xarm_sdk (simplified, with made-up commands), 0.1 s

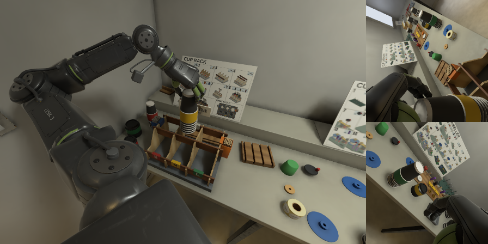R 380 -403 311, 14 -31 -94, 91 42 0, 71, tips 15 4 125, 24 90 126, 6 90 126, -9 40 66, -22 39 60. L 340 419 340, 36 22 -91, -50 86 1, 48, tips 15 -15 124, 24 -78 125, 6 -78 125, -11 -43 56, -22 -42 51. Base. Head 55 42. Camera 68 69 612, 43 61 -67, 82 -57 0
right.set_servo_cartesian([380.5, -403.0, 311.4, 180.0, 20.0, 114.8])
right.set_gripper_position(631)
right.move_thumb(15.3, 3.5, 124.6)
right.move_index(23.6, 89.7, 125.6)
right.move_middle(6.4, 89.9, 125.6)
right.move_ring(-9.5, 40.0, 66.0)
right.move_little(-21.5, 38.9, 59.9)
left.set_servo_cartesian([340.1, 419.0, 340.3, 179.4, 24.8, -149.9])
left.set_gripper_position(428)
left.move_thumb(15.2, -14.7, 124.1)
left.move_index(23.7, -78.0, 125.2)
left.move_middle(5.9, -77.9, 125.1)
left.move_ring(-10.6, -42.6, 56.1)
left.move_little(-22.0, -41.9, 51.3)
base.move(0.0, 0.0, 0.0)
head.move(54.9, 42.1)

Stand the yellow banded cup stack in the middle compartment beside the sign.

right.set_gripper_position(634)
right.move_thumb(14.5, 2.9, 124.6)
right.move_middle(6.4, 90.0, 125.7)
right.move_little(-20.6, 39.0, 60.0)
left.set_servo_cartesian([345.6, 416.6, 336.6, 179.5, 24.9, -149.8])
left.set_gripper_position(297)
left.move_thumb(16.3, -36.8, 120.1)
left.move_index(22.6, -66.5, 123.8)
left.move_middle(6.4, -67.5, 123.0)
left.move_ring(-10.8, -42.8, 55.8)
left.move_little(-21.2, -41.0, 51.9)
base.move(-0.1, 0.0, 0.0)
